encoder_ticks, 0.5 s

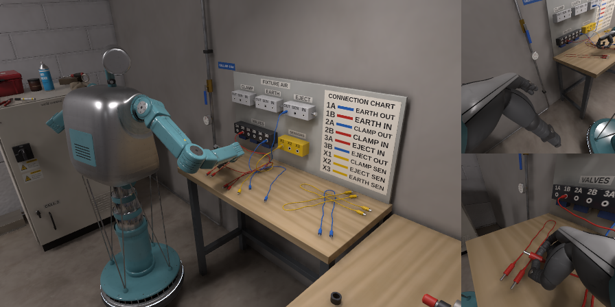R joints -21 57 13 100 108 -53 -21, 351 -361 48, -15 60 -78, 97 24 0, 2, tips 18 34 106, 18 57 108, 6 45 62. L joints -20 54 49 128 101 -86 1, 307 350 230, -17 -38 -91, -91 42 0, 96, tips 15 12 123, 21 -106 124, 4 -106 125. Torso joints 317. Base. Camera -813 -1308 790, 73 55 -41, 58 -81 -6
1804,2700,2197,3186,3275,1440,1805,2,18,34,106,18,57,108,6,45,62,1817,2664,2601,3506,3194,1064,2063,96,15,12,123,21,-106,124,4,-106,125,317,0,0,2048

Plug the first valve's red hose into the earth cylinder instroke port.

1657,2701,2289,3373,3217,1533,1969,0,19,40,103,19,51,104,6,44,63,1817,2665,2601,3506,3195,1064,2063,96,15,12,123,21,-106,124,4,-106,125,317,0,0,2048
